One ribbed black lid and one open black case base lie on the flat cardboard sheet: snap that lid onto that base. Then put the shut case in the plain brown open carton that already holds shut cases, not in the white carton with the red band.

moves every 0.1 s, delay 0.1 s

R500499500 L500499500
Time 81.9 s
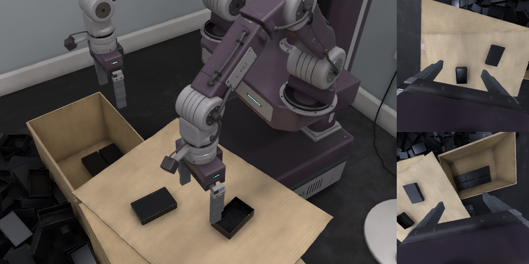C545 R440693483500600500446500584110e485595517 L501693393501600500445500584110e540595433

R503502494499500501500 L507499498
R508508484499500502496 L517499493
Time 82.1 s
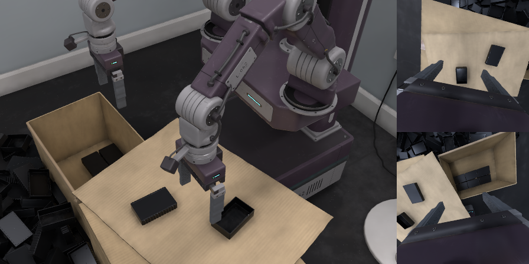C545 R440693482500600500446500584110e485595517 L501693392501600501445500584110e540595433

R514514474498500503500 L530498487
R518520465498500503500 L540497483
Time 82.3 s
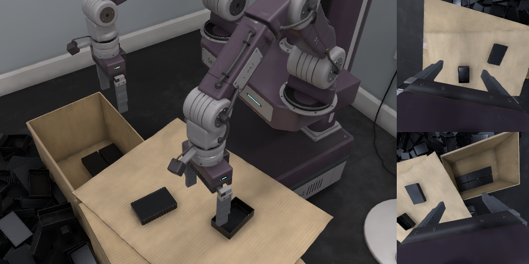C545 R442695478499600499446500584106e485595516 L506693390500600501445500584110e542594433

R521522461497500504500 L546498481
R523523461496500505495 L547500480
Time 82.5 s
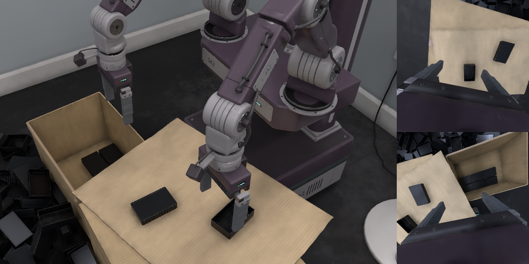C545 R447701468495600498446499584106e487598509 L518692385500600501445499584110e548592431

R524522461496500504500 L548501480
R523520461496500504500 L549501480
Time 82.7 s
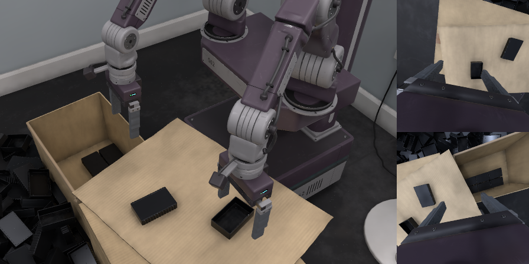C545 R452706460492600495446500584101e489600504 L528693381500600501445499584110e552592430

R522521461496500504500 L548500480
R521523462496500504495 L546499480
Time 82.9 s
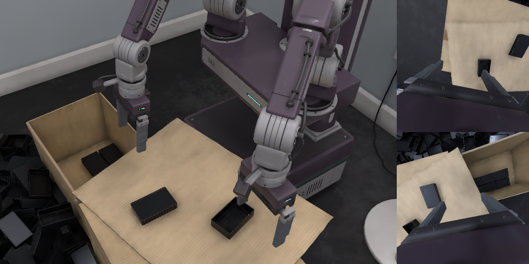C545 R457710452489599493446500584101e491603499 L538693377500600501445499584110e557592428

R521524462496500504500 L539499482
R521523461496499504500 L531499487
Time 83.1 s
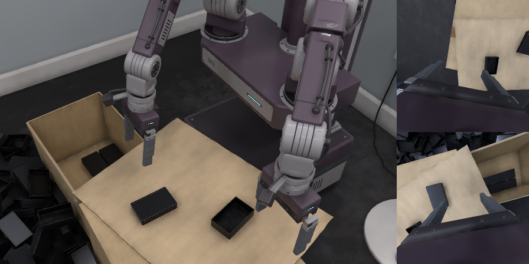C545 R460715446487599492446500584096e492606496 L545693374500600501445499584110e559592427

R521522459496499505500 L519498492
R520521459497500505496 L508499497
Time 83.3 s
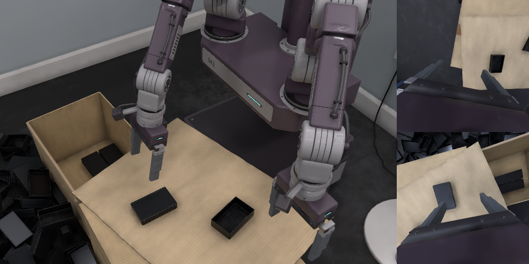C545 R466721435483598489446499584096e496613488 L551693371500600501445499584110e562593425

R518518463497500504500 L502499500
R513515472497500502500
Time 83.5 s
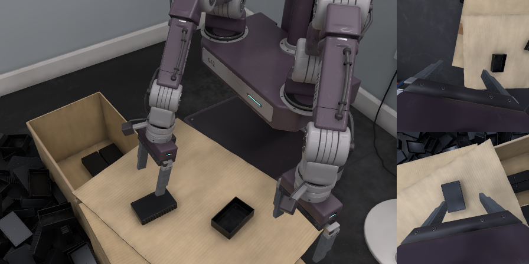C545 R469724429480597489446499584092e498616485 L551693371500600501445500584110e562593425

R508509483497500501500
R503503493
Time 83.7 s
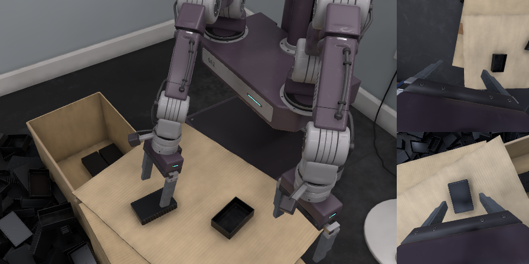C545 R472727423479597487446500584092e501623481 L551693371501600501445500584110e562593425

hold
hold
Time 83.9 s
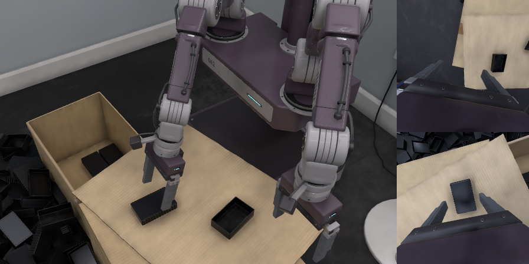C545 R472728423479597486446500584092e501623481 L551693371501600501445500584110e562593425

R500499500
hold
L500498501
hold
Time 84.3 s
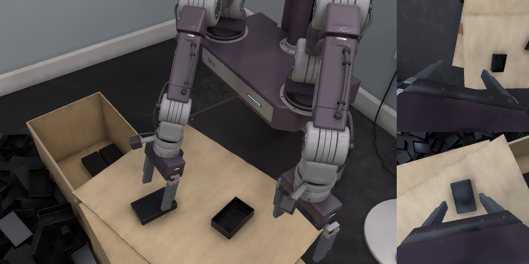C545 R472728422479597486446500584092e501623481 L551693371501600501445500584110e562593425

hold
R499501500
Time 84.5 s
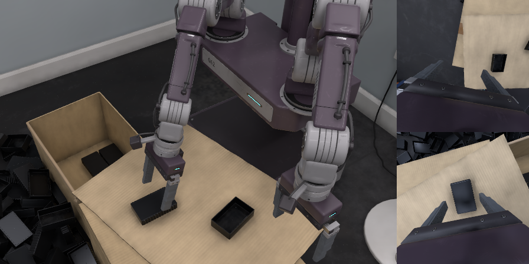C545 R472728422479597486446500584092e501623481 L551692371501600501445500584110e562593425

R497512499
R496523498
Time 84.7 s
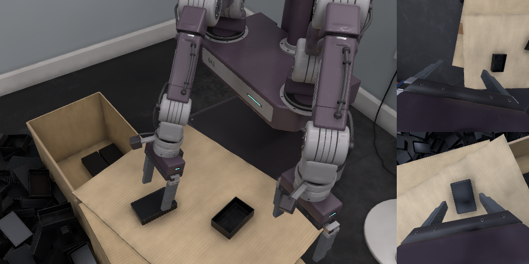C545 R472728422479597486446500584092e500625480 L551692371501600501445500584110e562593425

R495527498
R494524499
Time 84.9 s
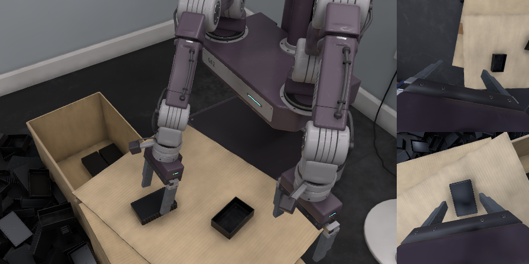C545 R471733422479597486446500584092e500627479 L551692371501600501445500584110e562593425

R496515499
hold
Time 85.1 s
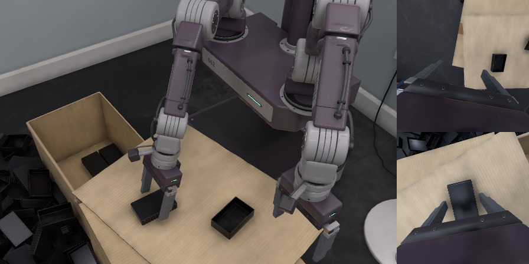C545 R470738422479597486446500584092e499632478 L551692371501600501445500584110e562593425

hold
R500498501500500501460
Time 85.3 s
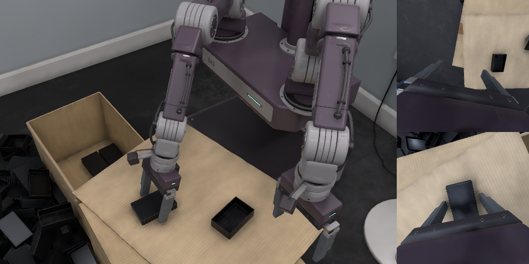C545 R469740421479597486446500584092e499633478 L551693371501600501445500584110e562593425

R500499501500500501460
R500499500500500500460
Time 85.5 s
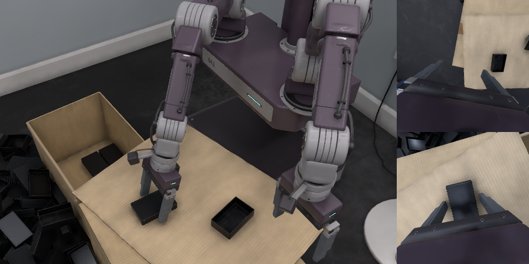C545 R469740421478597486446500584092e499633478 L551692371501600501445500584110e562593425

R500499500
R500499501500500500460
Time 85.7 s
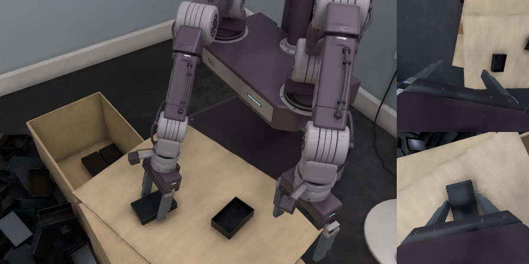C545 R469740421478597486446500584069e499633478 L551692371501600501445500584110e562593425

R500499501500500500490
R500499500499500500490
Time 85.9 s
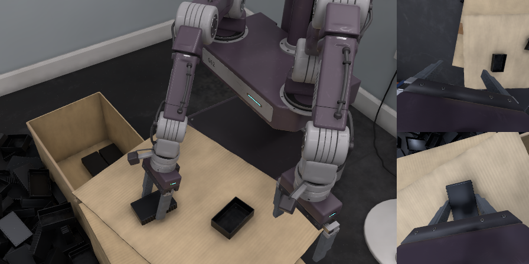C545 R469740421478597486446500584069e499633478 L551693371501600501445500584110e562593425

R500499500499500500490
hold
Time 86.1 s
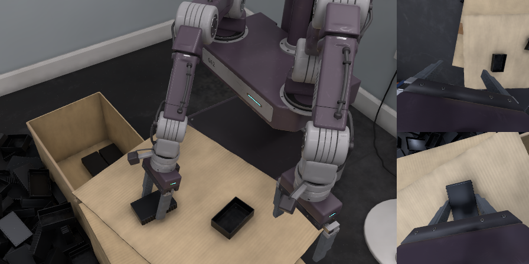C545 R469740421478597486446500584069e499633478 L551693371501600501445500584110e562593425

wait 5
R500498501
hold
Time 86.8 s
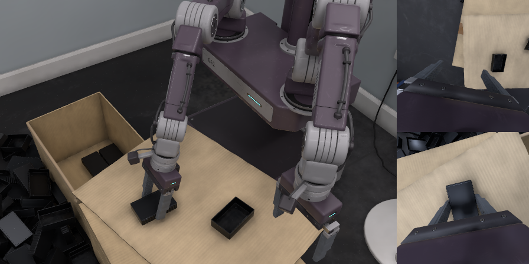C545 R469740421478597486446500584069e499633478 L551693371501600501445500584110e562593425

hold
hold
R505486499500499500500
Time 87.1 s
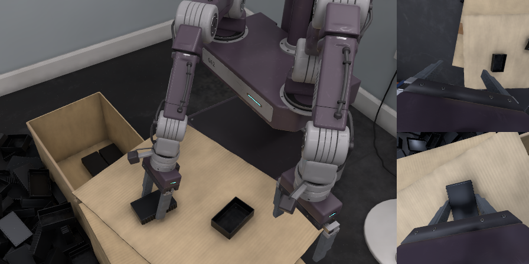C545 R469739421478597486446500584069e499632478 L551692371501600501445500584110e562593425

R512473498500498500500
R527470496500496500500
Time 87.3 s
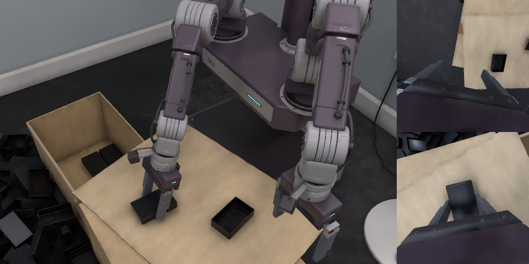C545 R470738421479597485445501584069e499631478 L551693371501600501445500584110e562593425

R540476493501495500500
R549483491501493500500
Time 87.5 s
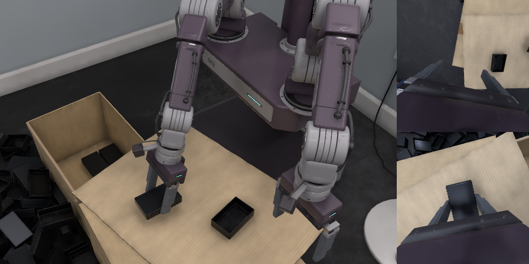C545 R475731420479596485443501582069e502626479 L551692371501600501445500584110e562593425

R552488490500492499500
R553491491500493499500
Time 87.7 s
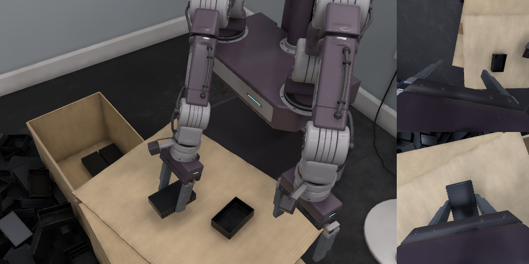C545 R488727418479597484438500579069e511622479 L551693371501600501445500584110e562593425

R553491491500493499500
R554492490500492500500
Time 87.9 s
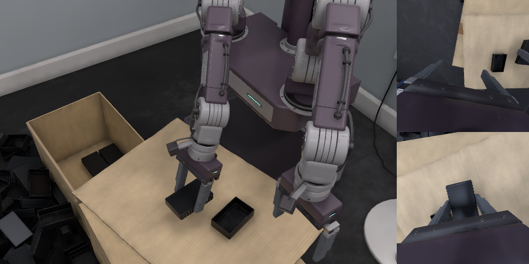C545 R499725416480597483434500575069e517621479 L551693371501600501445500584110e562593425

R553492489500492500500
R545494491500494499500
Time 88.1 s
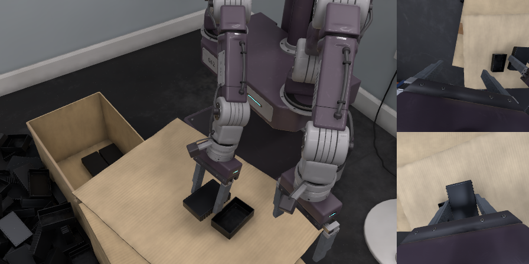C545 R511723414481597482430499571069e523622479 L551692371501600501445500584110e562593425

R534496494500496499500
R518498497
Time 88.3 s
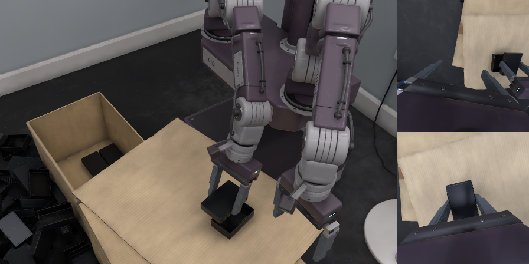C545 R518723412482597482428499569069e525622479 L551692371501600501445500584110e562593425

R506499499
hold
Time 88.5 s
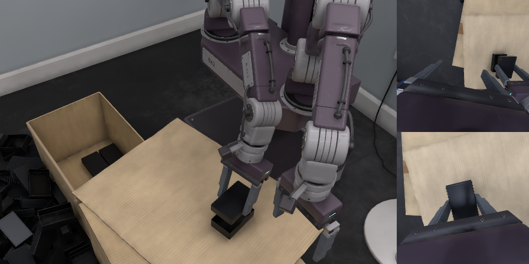C545 R522722411482597481427500568069e528623478 L551692371501600501445500584110e562593425

hold
hold
hold
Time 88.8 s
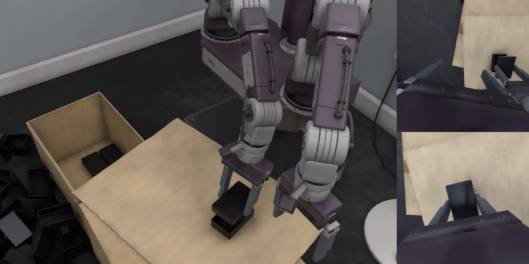C545 R523722411483597481427500568069e528623478 L551692371501600501445500584110e562593425

R498507502495500499500
R497515504490500498500
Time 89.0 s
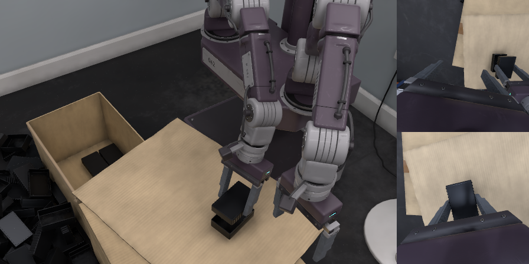C545 R522724412483596479427502568069e527622479 L551692371501600501445500584110e562593425

R498517505490500498500
R499516504494500498500
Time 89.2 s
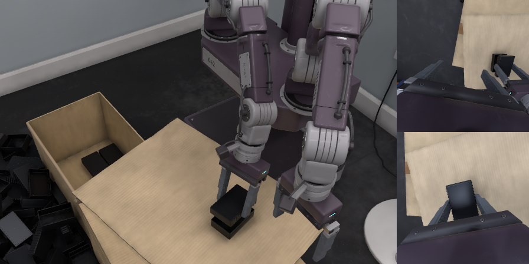C545 R522727412484595473427507568069e527621479 L551692371501600501445500584110e562593425

R499513502
R499509500
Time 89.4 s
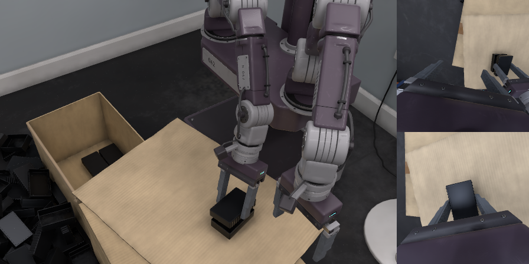C545 R521730413485594470427510567069e527621479 L551692371501600501445500584110e562593425

R500504496499500500500
R501501493500500500500
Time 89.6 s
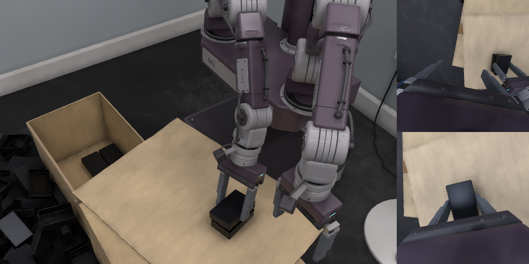C545 R521732412486594469427511567069e527623478 L551692371501600501445500584110e562593425

R501500495502500501500
R501502499505500502500
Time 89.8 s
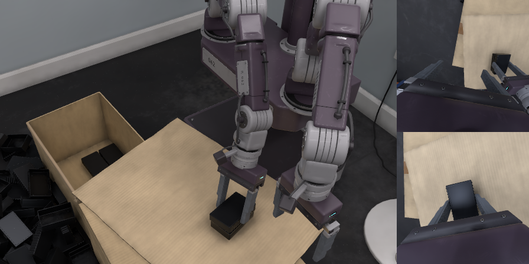C545 R522732411485594470427510567069e527624478 L551692371501600501445500584110e562593425

R501504500507500502500
R501505501508499502500
